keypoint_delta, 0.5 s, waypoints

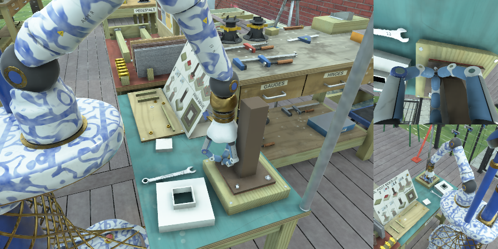R 100 527 561, 5 100 -6, 100 -5 -3, 10, tips 0 -12 132, 12 6 133, -11 6 133. Base. Camera 1349, -1 57 82, 100 2 0

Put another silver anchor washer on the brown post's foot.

R500513501510499500490500500t500503497i495497496m505497496
